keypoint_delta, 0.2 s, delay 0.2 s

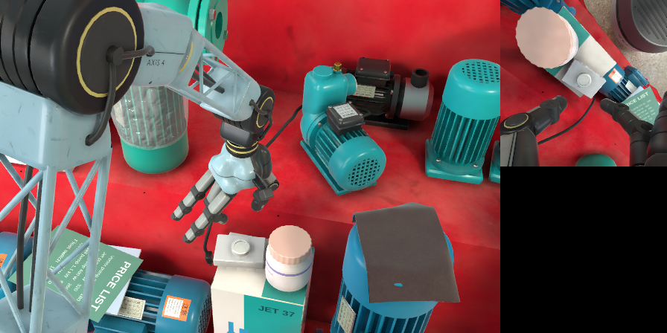R -17 806 770, -3 100 7, -89 0 -46, 54, tips 0 -40 176, 30 124 158, 0 38 178, -30 124 158. Camera 906, 0 67 75, 100 0 0

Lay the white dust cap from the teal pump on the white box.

R500493501495501497504500501t500500500i500501500m500500500r500500500
